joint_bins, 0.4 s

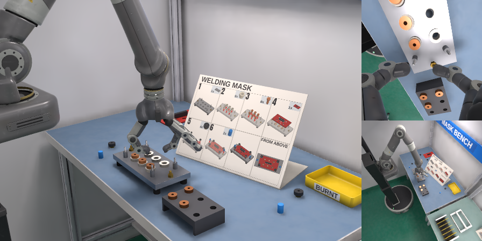R joints 6 33 -22 131 26 26 -33, 410 -174 114, -1 0 -100, 87 -49 -1, 38, tips 0 -32 158, 30 125 157, 0 30 160, -30 125 157. Torso joints 892. Base. Camera -346 -1154 685, 62 70 -36, 74 -67 -3

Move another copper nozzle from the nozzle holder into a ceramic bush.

159 144 115 101 132 149 115 64 128 128 128 128 128 128 128 128 128 128 128 128 128 128 128 128
